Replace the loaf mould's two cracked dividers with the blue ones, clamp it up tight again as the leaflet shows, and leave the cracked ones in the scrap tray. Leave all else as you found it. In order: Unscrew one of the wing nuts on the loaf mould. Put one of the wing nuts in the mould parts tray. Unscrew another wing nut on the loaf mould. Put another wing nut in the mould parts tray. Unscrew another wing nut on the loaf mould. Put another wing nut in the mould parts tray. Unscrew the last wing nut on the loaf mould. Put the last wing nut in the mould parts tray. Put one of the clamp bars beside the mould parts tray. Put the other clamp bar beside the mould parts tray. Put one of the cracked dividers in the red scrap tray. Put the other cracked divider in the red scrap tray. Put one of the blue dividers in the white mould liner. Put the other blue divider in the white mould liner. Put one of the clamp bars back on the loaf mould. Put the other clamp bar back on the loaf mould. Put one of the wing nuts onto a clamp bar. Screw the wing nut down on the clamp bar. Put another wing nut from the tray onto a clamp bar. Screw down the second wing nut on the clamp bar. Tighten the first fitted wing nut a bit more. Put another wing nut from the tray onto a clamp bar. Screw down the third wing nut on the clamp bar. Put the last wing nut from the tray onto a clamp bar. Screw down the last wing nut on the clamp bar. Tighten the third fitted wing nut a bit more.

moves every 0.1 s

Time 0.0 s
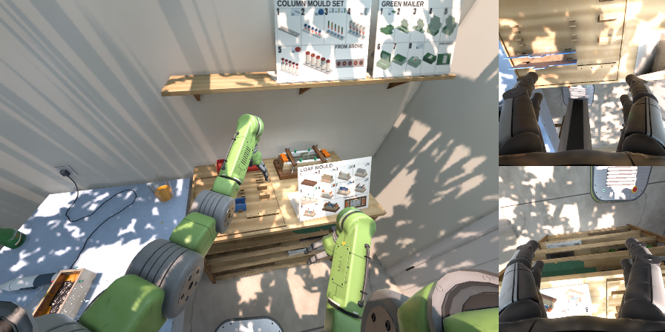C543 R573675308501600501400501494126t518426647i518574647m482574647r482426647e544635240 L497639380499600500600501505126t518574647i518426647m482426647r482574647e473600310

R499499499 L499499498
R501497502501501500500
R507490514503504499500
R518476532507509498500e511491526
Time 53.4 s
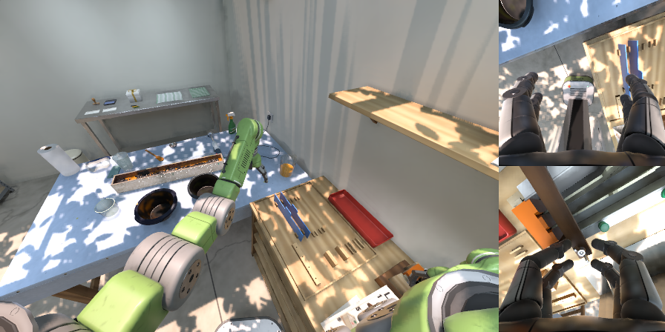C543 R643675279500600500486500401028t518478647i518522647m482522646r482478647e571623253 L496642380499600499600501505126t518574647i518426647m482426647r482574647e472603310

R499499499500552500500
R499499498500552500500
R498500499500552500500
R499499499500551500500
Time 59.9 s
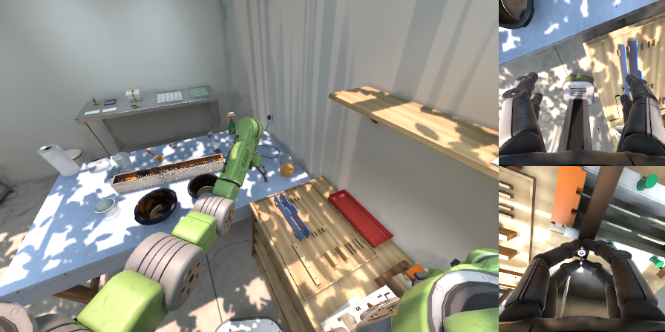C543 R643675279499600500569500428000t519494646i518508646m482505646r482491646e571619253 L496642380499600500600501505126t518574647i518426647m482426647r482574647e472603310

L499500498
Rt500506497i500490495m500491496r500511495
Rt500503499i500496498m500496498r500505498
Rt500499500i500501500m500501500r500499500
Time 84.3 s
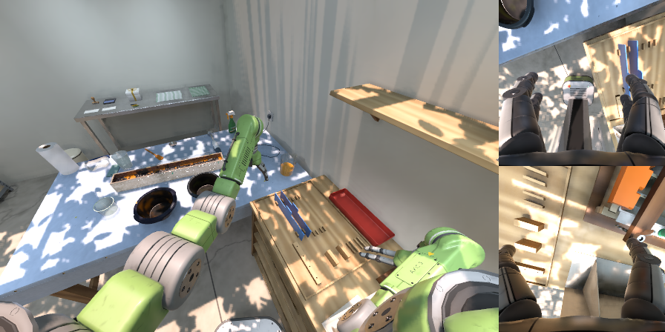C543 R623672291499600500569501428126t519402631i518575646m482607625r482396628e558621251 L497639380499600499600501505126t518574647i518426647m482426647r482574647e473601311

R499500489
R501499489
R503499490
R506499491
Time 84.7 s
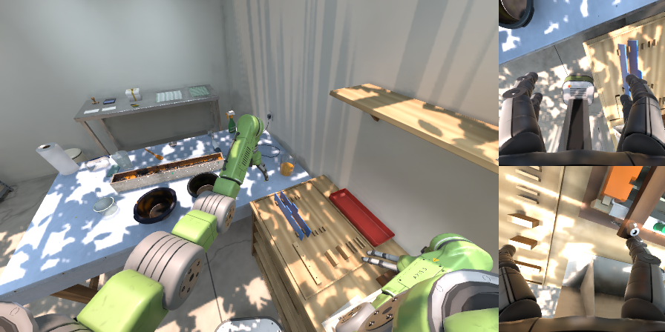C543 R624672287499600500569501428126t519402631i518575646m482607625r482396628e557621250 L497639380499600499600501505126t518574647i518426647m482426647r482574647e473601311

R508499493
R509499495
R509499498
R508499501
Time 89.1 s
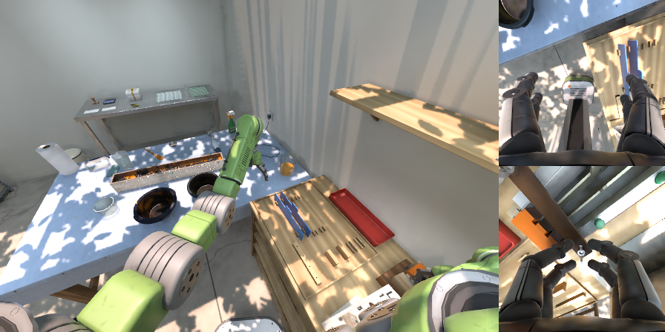C543 R643672279499600500481500402020t519481646i518517646m482517646r482483646e572623253 L496639380499600499600501505126t518574647i518426647m482426647r482574647e473601311

Rt500504501m500497501r500503501
Rt500505500i500495500m500496501r500504501
Rt500506500i500495500m500496501r500504501
Rt500506500i500495500m500495500r500505500
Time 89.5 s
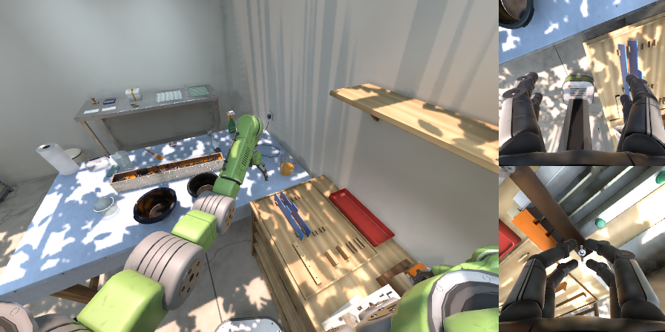C543 R643672279499600500481500402008t519487647i518512647m482513647r482487647e572623253 L496639380499600499600501505126t518574647i518426647m482426647r482574647e473601311

Rt500506500i500495500m500494500r500506500
Rt500506500i500495500m500494500r500506500
Ri500495500m500494500r500506500
Rt500503498i500495498m500496498r500504498
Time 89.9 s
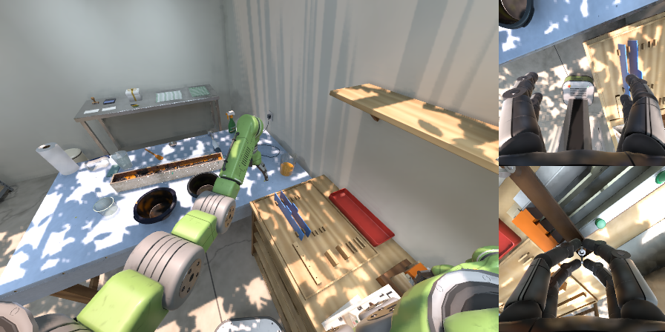C543 R643672279499600500481500402000t519492648i518509647m482508647r482491647e572623253 L496639380499600499600501505126t518574647i518426647m482426647r482574647e473601311

Rt500506496i500490495m500491495r500508495
Rt500510495i500485492m500487493r500513493
Rt500510495i500487493
hold
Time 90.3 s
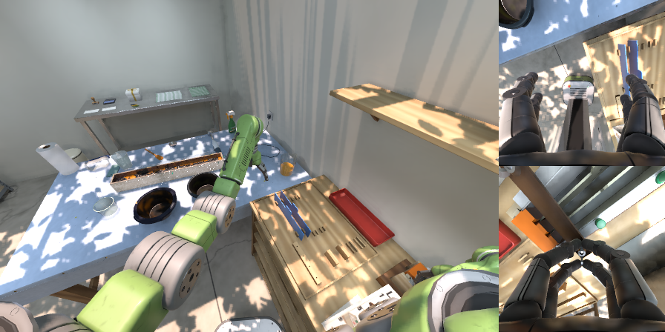C543 R643672279499600500481500402000t519493647i518507646m482507646r482493646e572623253 L496639380499600499600501505126t518574647i518426647m482426647r482574647e473601311

hold
hold
Ri500487494
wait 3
R499498499
R499497499
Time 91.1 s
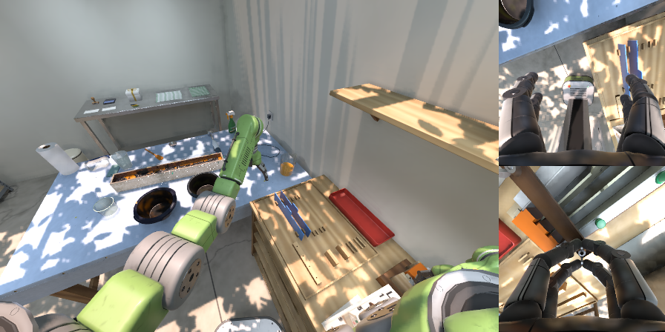C543 R643672279499600500481500402000t519493646i518507646m482507646r482493646e572623253 L496639380499600499600501505126t518574647i518426647m482426647r482574647e473601311

hold
hold
hold
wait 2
R499496499
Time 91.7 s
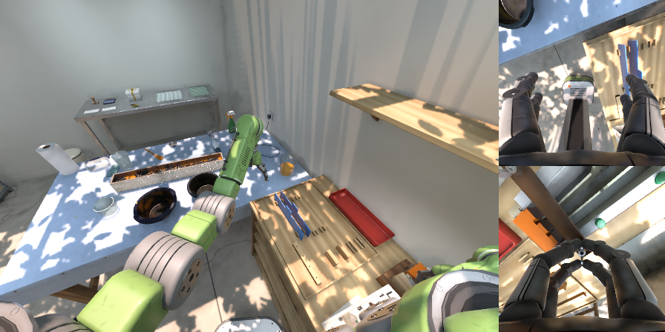C543 R643671279499600500481500402000t519493646i518507646m482507646r482493646e572623253 L496639380499600499600501505126t518574647i518426647m482426647r482574647e473601311

R499493499
R499492498
R499491498
R499489499
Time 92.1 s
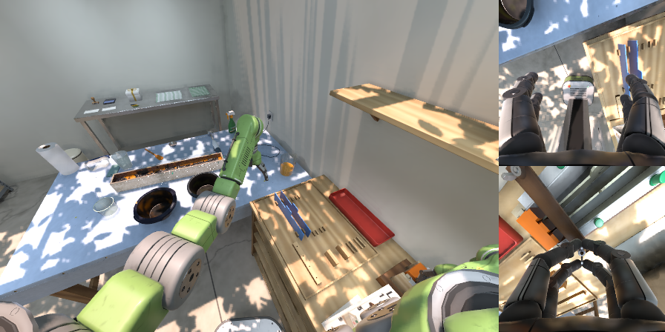C543 R643669279499600500481500402000t519493646i518507646m482507646r482493646e572622253 L496639380499600499600501505126t518574647i518426647m482426647r482574647e473601311

R499488500
R496491507500498500500
R492493516500494500500
R488496527500491500500
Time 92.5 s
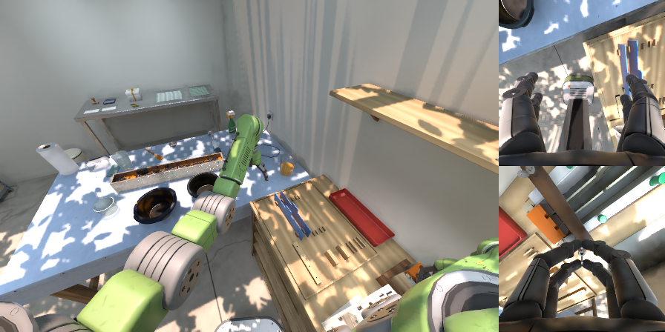C543 R642665283499600500485500401000t519493646i518507646m482507646r482493646e572620254 L496639380499600499600501505126t518574647i518426647m482426647r482574647e473601311

R486498535500490500500
R485500540501489500500
R485502540501489500500
R485505540501489500500
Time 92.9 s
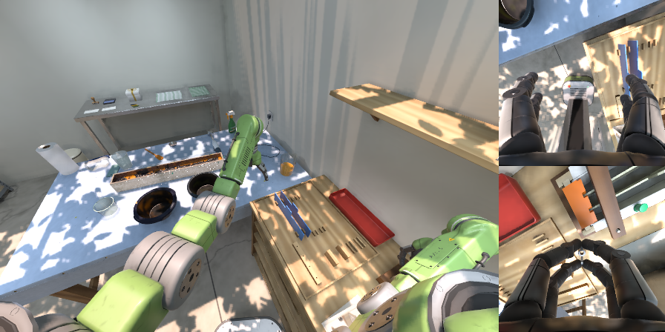C543 R637665299499600500500500400000t519493646i518507646m482507646r482493646e572619259 L496639380499600499600501505126t518574647i518426647m482426647r482574647e473601311

R485507539501489500500
R485507539501489500500
R486507538501489500500
R486509538501490500500
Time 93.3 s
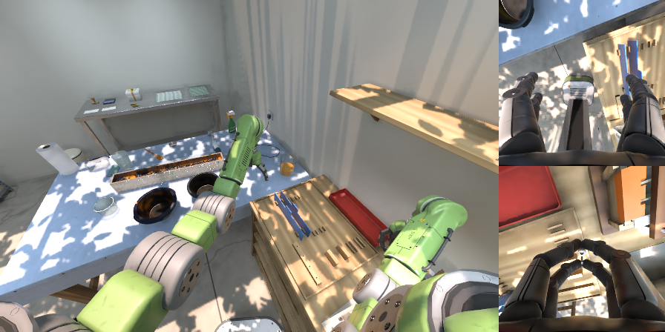C543 R631668313499600500514500401000t519493646i518507646m482507646r482493646e573620266 L496639380499600500600501505126t518574647i518426647m482426647r482574647e473601311

R487511537501491500500
R486514538501492499500
R486518540501493499500
R486522540501494500500
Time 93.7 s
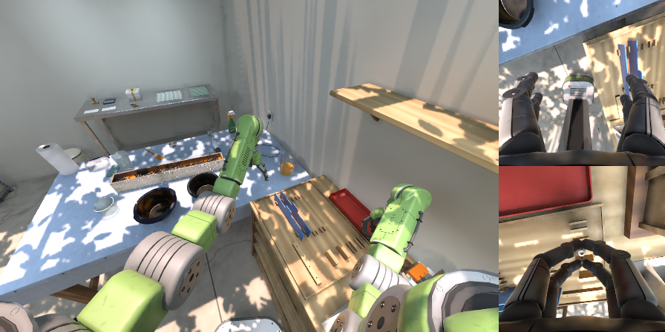C543 R626674330499600500527500404000t519493646i518507646m482507646r482493646e574621275 L496639380499600500600501505126t518574647i518426647m482426647r482574647e473601311

R487525538501494500500
R488528533501494500500
R491530525502494499500
R495533514502496499500
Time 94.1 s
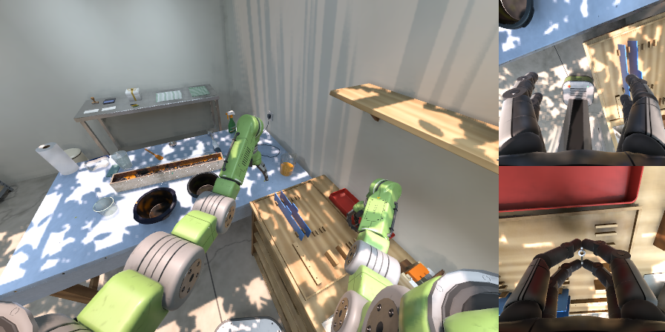C543 R621687346499600499536500407000t519493646i518507646m482507646r482493646e575623284 L496639380499600499600501505126t518574647i518426647m482426647r482574647e473601310

R497534505502497500500
R499530500
R500524498
R500514498501500499500
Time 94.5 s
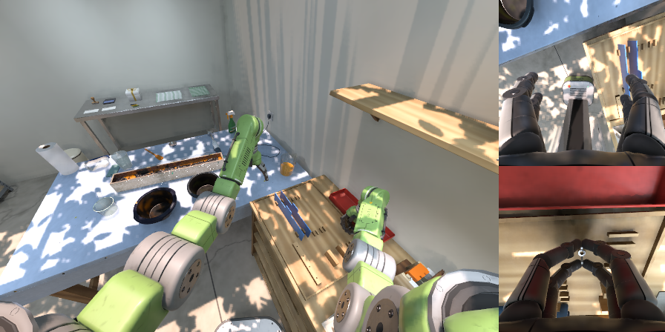C543 R620700348498600500539500408000t519493646i518507646m482507646r482493646e576625286 L497639380499600500600501505126t518574647i518426647m482426647r482574647e473602310

hold
hold
hold
hold
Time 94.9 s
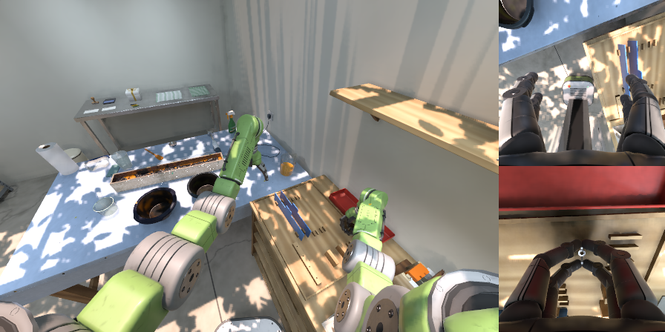C543 R620702348499600500539501408000t519493646i518507646m482507646r482493646e576626285 L496639380499600499600501505126t518574647i518426647m482426647r482574647e473601310

hold
R499499499
R499501499
R499502499
R499502498t499508496i501486493m501488494r501512495
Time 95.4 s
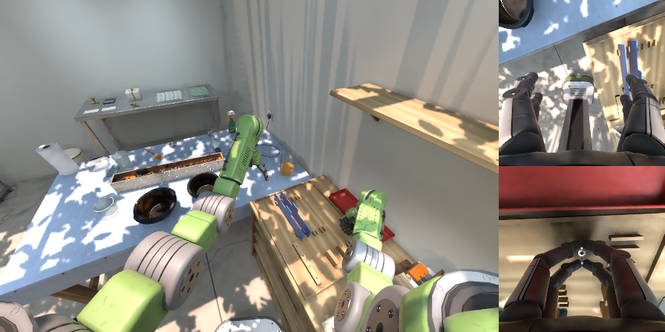C543 R620702348499600500539501408000t519493646i518507646m482507646r482493646e576626286 L496639380499600499600501505126t518574647i518426647m482426647r482574647e473601311

R499501498
R499501498
R499501499
R498502499
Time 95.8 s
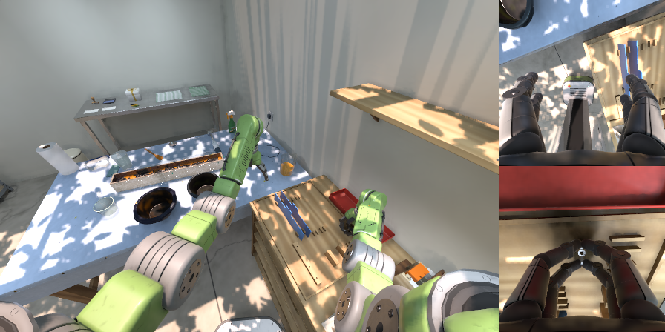C543 R620704348499600500539501408000t518493646i518507646m482507646r482493646e576626286 L496639380499600499600501505126t518574647i518426647m482426647r482574647e473601311

R498502499
R499502498
R499501498
R499499499
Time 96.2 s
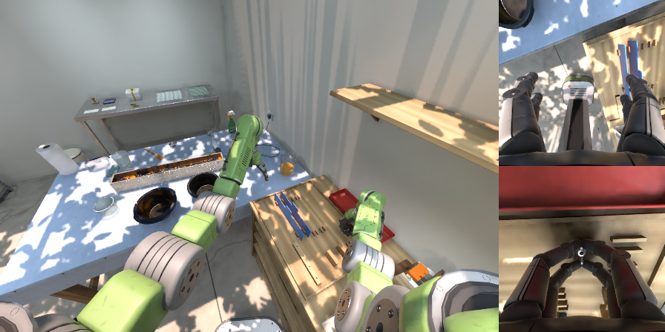C543 R620704348499600501539501408000t518493646i518507646m482507646r482493646e576626286 L497639380499600499600501505126t518574647i518426647m482426647r482574647e473601311

hold
hold
hold
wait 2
R499499498i501488494m501490495r501511495
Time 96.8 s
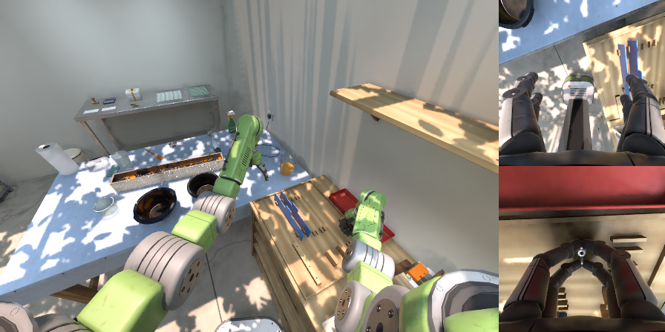C543 R620704348499600500539501408000t518493646i518507646m482507646r482493646e576626286 L497639380499600499600501505126t518574647i518426647m482426647r482574647e473601311

Rt500504499i500495498m500495498r500505498
Rt500499500i500501500m500501500r500499500
hold
Rt500498500i500501500m500501500r500498500
Rt500498500i500502500m500502500r500498500
Rt500496500i500504500m500504500r500496500
Rt500492500i500509500m500509500r500492500
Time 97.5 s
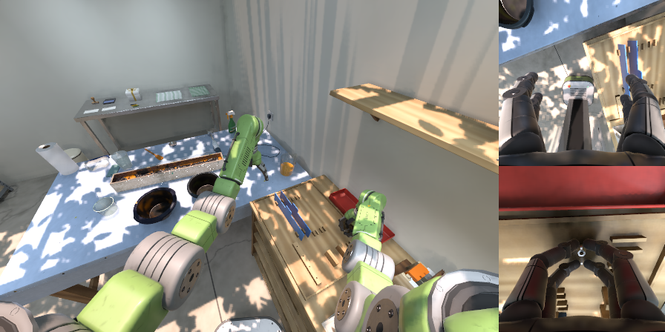C543 R620704348499600500539501408006t519488647i518511646m482511646r482488647e576627286 L497639380499600499600501505126t518574647i518426647m482426647r482574647e473601311

hold
hold
hold
hold
hold
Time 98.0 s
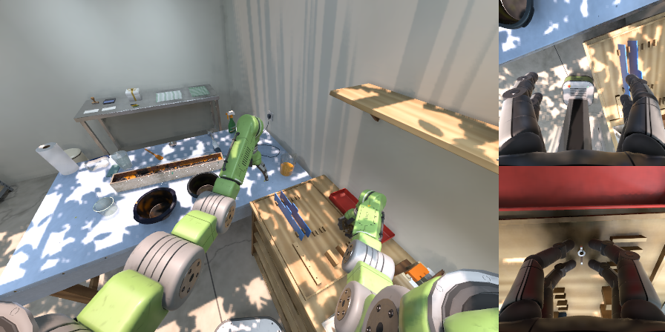C543 R620704348499600500539501408019t519482647i518518646m482518646r482482647e576627286 L497639380499600499600501505126t518574647i518426647m482426647r482574647e473601311

R499495499
R499490499
R499484499
R499479499
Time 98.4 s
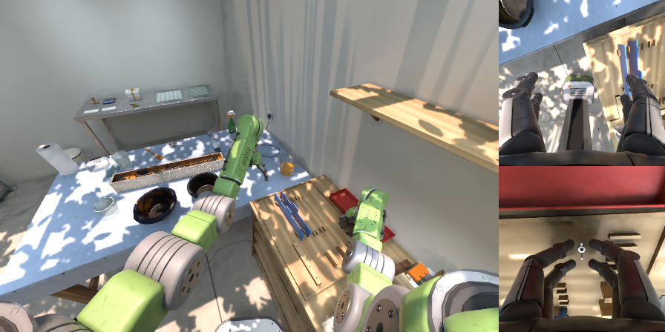C543 R620700348499600501539501408019t519482647i518518646m482518646r482482647e575626285 L496639380499600499600501505126t518574647i518426647m482426647r482574647e473601310

R499482499
hold
hold
hold
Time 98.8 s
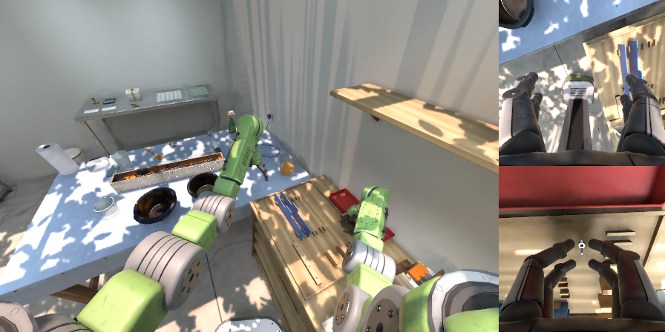C543 R620697348499600500539501408019t519482647i518518646m482518646r482482647e575625285 L497639380499600499600501505126t518574647i518426647m482426647r482574647e473601311

R499496499500504500500t500496500i500504500m500504500r500496500
R499492498500509500500t500490500i500509500m500509500r500491500
R499487498500514500500t500486500i500514500m500514500r500486500
R499483499500517500500t500483500i500517500m500517500r500483500
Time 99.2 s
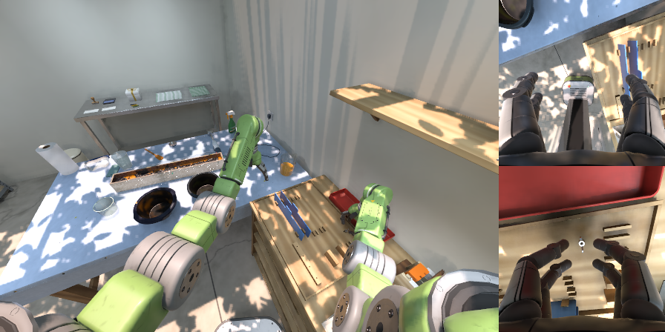C543 R620693348499600501525501403041t519471647i518528646m482528647r482472647e575625285 L496639380499600499600501505126t518574647i518426647m482426647r482574647e473601310

R499483499500519500500t500483500i500519500m500519500r500481500
R498484499500519500500t500482500i500519500m500519500r500481500
R499485499499520500500t500482500i500519500m500519500r500481500
R500486499499520500500t500482500i500519500m500519500r500481500
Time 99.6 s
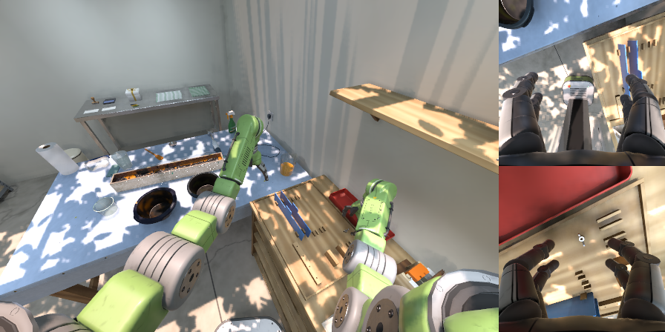C543 R620687348499600500497500400085t519449647i518550647m482550647r482450647e575624285 L497639380499600499600501505126t518574647i518426647m482426647r482574647e473601311

R502486497500519500500t500483500i500519500m500519500r500481500
R502486495500519500500t500484500i500519500m500519500r500481500
R503486494500519500500t500488500i500515499m500515499r500485499
R505486493500519500500t500492500
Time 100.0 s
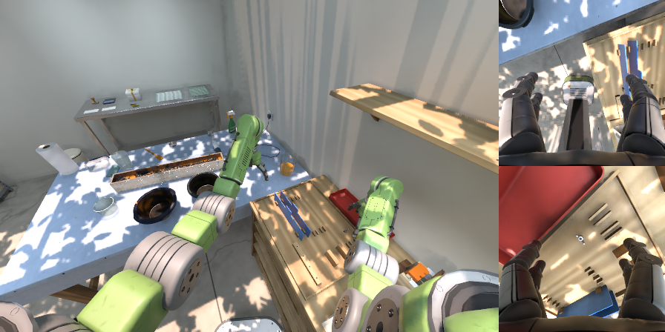C543 R622682347500600501469501405126t519429647i518572647m482572647r482428647e575623284 L497639380499600499600501505126t518574647i518426647m482426647r482574647e473601311

R507486491500519500500t500494500i500503500m500503500
R508487490500519500500t500497499
R509487488500519500500
R510487487499520500500
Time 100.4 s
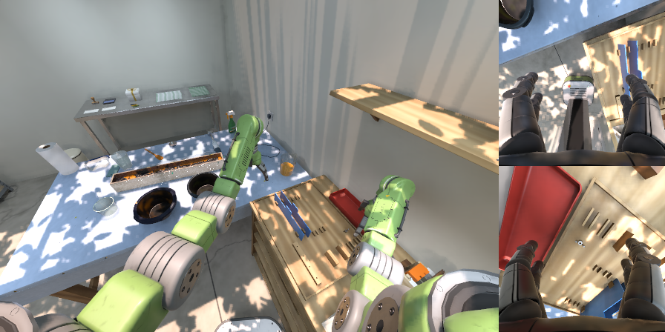C543 R626677343500600501444501417126t519426646i518574647m482574647r482426646e577623282 L496639380499600499600501505126t518574647i518426647m482426647r482574647e473601311

R511486487499520500500
R512487487500519500500
R512488486500519500500
R513489485500519500500
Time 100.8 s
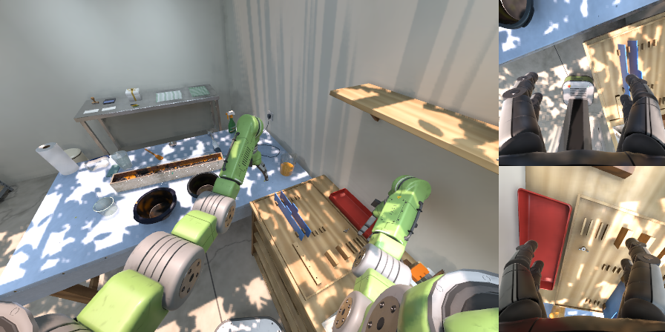C543 R631672337500600501423501437126t519426646i518574647m482574647r482426646e579622281 L496639380499600499600501505126t518574647i518426647m482426647r482574647e473601311

R513489485500519500500
R514490485500519500500
R514491485500519500500
R514492485500520500500
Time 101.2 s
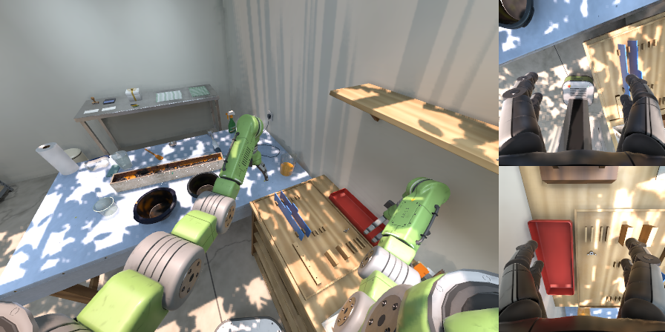C543 R638668332500600501408501461126t519426646i518574647m482574647r482426646e582621279 L496639380499600499600501505126t518574647i518426647m482426647r482574647e473601311

R513492485499520500500
R513493486500519500500
R513494487500519500500
R513495487500519500500
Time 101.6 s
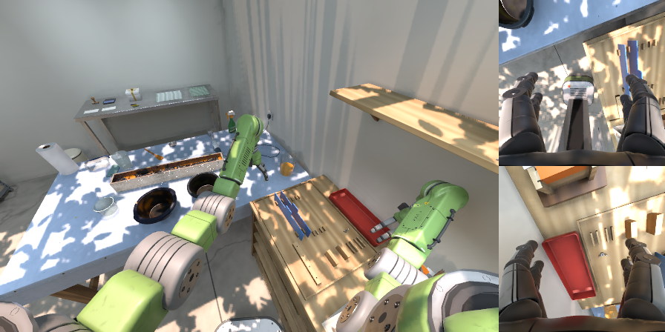C543 R644666326500600501401500489126t519426646i518574647m482574647r482426646e585620277 L496639380499600499600501505126t518574647i518426647m482426647r482574647e473601311

R512497488500519500500
R511498488500519500500
R511498489500519500500
R511499489500519500500
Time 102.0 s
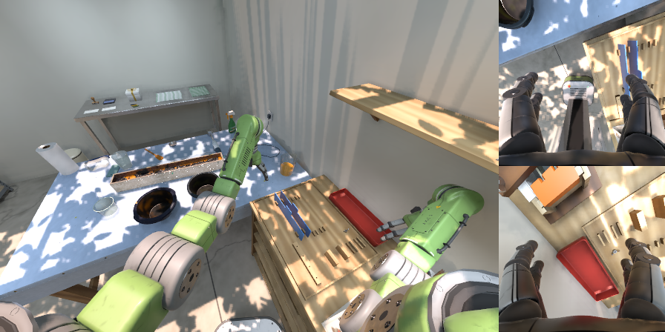C543 R649666322500600501401500517126t519426646i518574647m482574647r482426646e588620276 L496639380499600499600501505126t518574647i518426647m482426647r482574647e472601311

R511499490500519499500
R511499490500519499500
R511499490500519500500
R511499489500519500500
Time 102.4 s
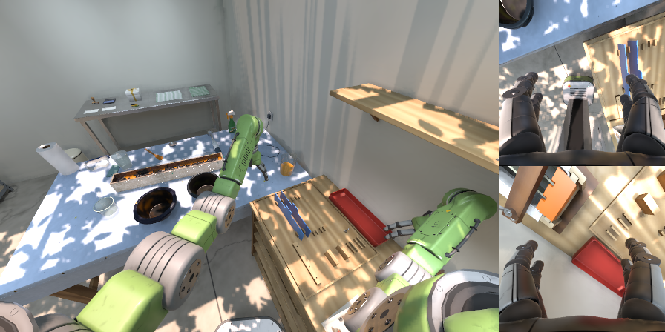C543 R654666318500600501410500543126t519426646i518574647m482574647r482426646e591620275 L496639380499600499600501505126t518574647i518426647m482426647r482574647e472601311

R511500489500520500500
R511499490500520500500
R511499490500519500500
R511500490500519499500
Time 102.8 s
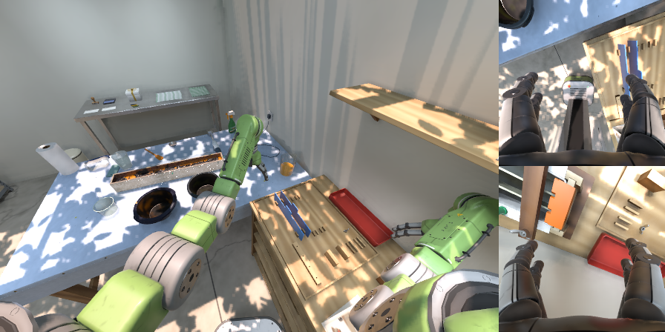C543 R659666314500600500426500567126t519426646i518574647m482574647r482426646e595620274 L496639380499600499600501505126t518574647i518426647m482426647r482574647e472601311

R511500490500519499500
R512500490500519500500
R512500490500519500500
R511500491500519500500
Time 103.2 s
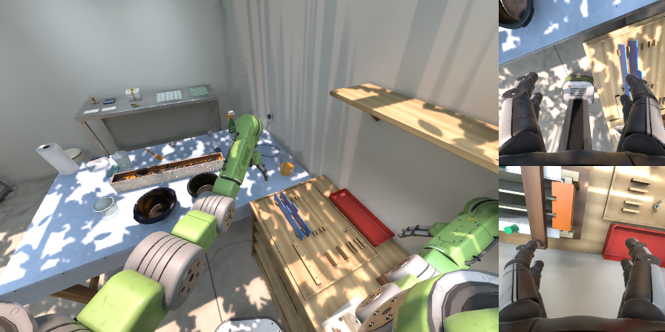C543 R665667310500600500447500585126t519426646i518574647m482574647r482426646e598619273 L496639380499600499600501505126t518574647i518426647m482426647r482574647e472601311

R509500493500516499500
R506500494500511499500
R502499496500505500500
R500499498500502500500
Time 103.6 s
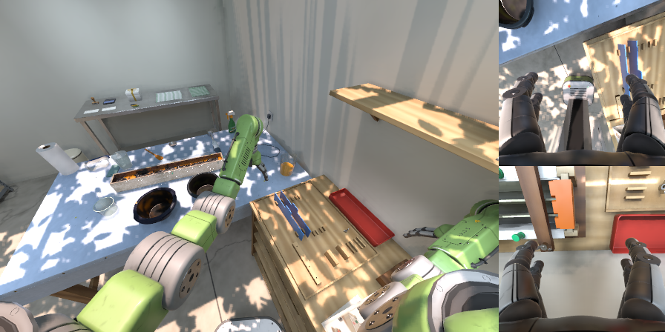C543 R667667309500600500460501592126t519426646i518574647m482574647r482426646e600619273 L496639380499600499600501505126t518574647i518426647m482426647r482574647e472601311

hold
hold
Rt500496498i500506497m500506497
Rt500491495
Ri500506497m500506497
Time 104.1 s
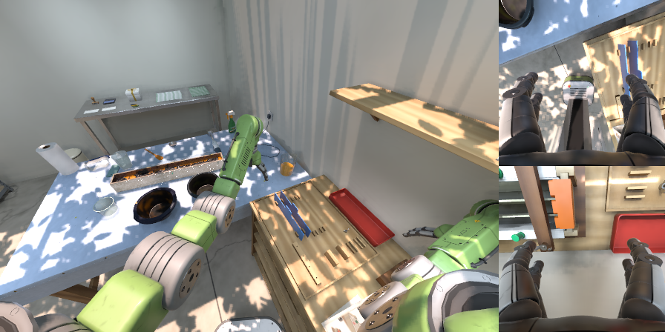C543 R667667309501600499460501592126t519422644i518577645m482577645r482426646e600618273 L496639380499600499600501505126t518574647i518426647m482426647r482574647e472601311

Rt500492495i500506497m500506497
Rt500492495i500506497m500506497
Rt500492495i500506497m500506497
Rt500493495i500506497m500506497
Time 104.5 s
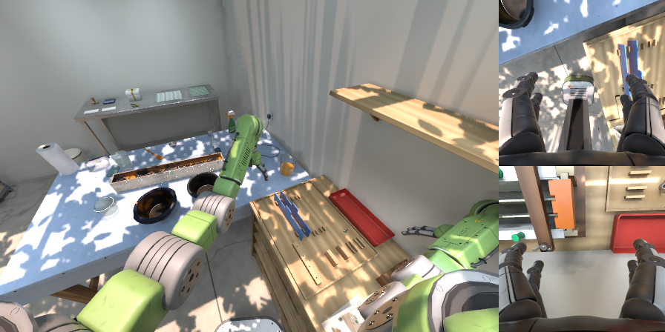C543 R667667309501600499460501592126t519413639i518583642m482583642r482426646e600619273 L496639380499600499600501505126t518574647i518426647m482426647r482574647e472601311

Rt500494496i500506497m500506497
Rt500495496i500506496m500506496
Rt500495497i500506496m500506496
Rt500496497i500506496m500506496
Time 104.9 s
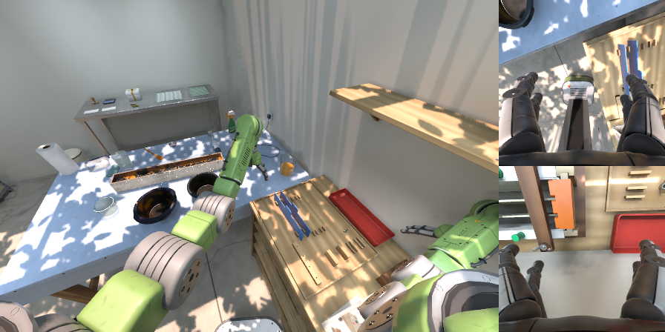C543 R667667309501600499460501592126t519405633i518590638m482590639r482426646e600619273 L496639380499600499600501505126t518574647i518426647m482426647r482574647e472601311

Ri500505496m500505496
Ri500505496m500505496
R498500499i500505496m500505496
R498503499i500505496m500505496
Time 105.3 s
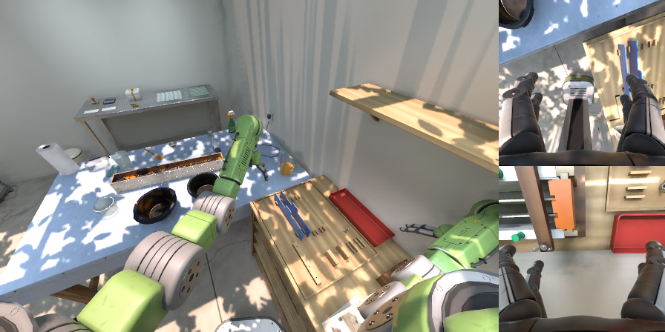C543 R667667309501600499460501592126t519402631i518596634m482596634r482426646e600619273 L496639380499600499600501505126t518574647i518426647m482426647r482574647e472601311

R498506498m500504497
R499507498i500503498m500503497
R499508498m500503498
R499508498i500502499
